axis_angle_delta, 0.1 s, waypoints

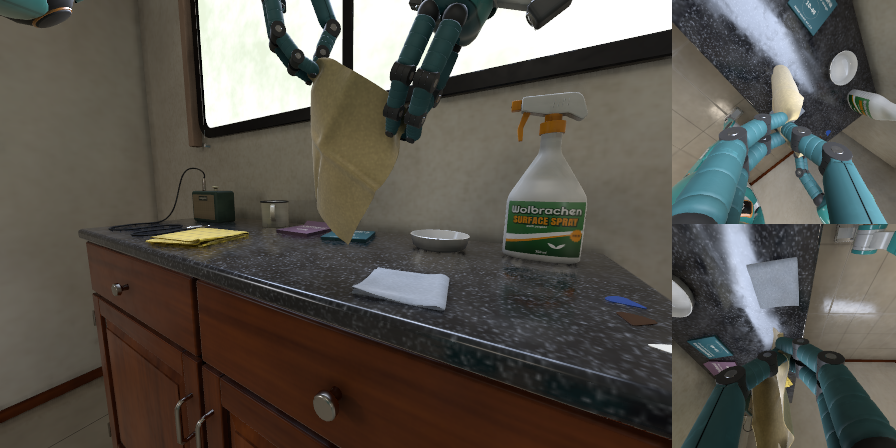R 454 146 1009, 1 42 -91, -100 -4 -4, 0, tips 0 -4 145, 12 -1 145, -12 3 148. L 457 275 1097, 20 -16 -97, 75 -61 26, 0, tips 0 5 146, 12 -4 147, -12 -3 146. Head 33 8. Camera 170 51 942, 83 54 -14, 55 -84 0

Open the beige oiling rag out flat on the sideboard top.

right position: -2.3 1.9 1.4; rotation: -0.96 -0.24 -0.13 1.8; thumb: 0.0 2.7 -1.8; index: 0.0 -2.0 -1.2; middle: 0.0 -2.4 -1.4
left position: -2.2 3.6 -1.8; rotation: -0.22 0.33 0.92 12.0; thumb: 0.0 -2.8 -1.8; index: 0.0 2.2 -1.3; middle: 0.0 2.1 -1.2
head: -0.1 0.4
